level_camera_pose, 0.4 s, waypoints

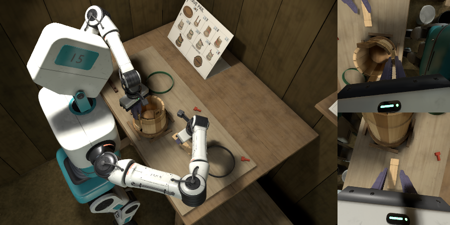R 69 1230 673, -22 94 26, 78 0 63, 45. L -145 1139 745, -1 100 0, -70 -1 -72, 11. Base. Camera 1299, 0 83 56, 100 0 0
R517807418478594526578500563045 L464785436499600500430499428011 B500500500

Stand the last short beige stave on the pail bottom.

L464785437499600500430499428000
